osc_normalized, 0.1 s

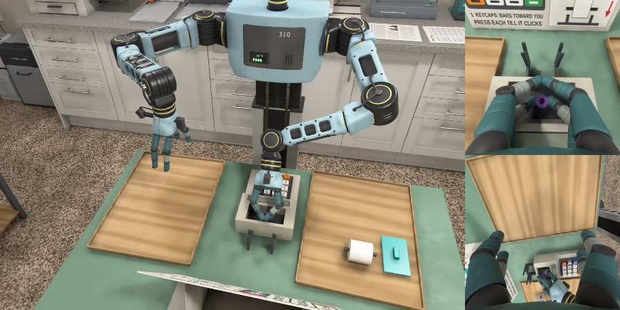R 497 -226 236, 0 0 -100, -99 13 0, 112, tips 19 -66 131, 19 66 131, -19 66 131, -19 -66 131. L 540 54 69, 66 1 -75, 2 -100 0, 0, tips 19 5 130, 19 -6 130, -19 -15 130, -19 14 130. Base. Camera 1225 159 909, -73 -20 -66, -24 97 -4

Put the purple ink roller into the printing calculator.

[0.000, 0.000, 0.000, 0.000, 0.000, 0.000, -1.00, 0.000, 0.000, 0.000, 0.000, 0.000, 0.000, 0.000, 0.000, 0.000, 0.000, 0.000, 0.000, 0.002, -0.001, -0.009, 0.000, 0.000, 0.000, 1.00, 0.000, 0.000, 0.000, 0.000, 0.000, 0.000, 0.000, 0.000, 0.000, 0.000, 0.000, 0.000, 0.000, 0.000, 0.000]
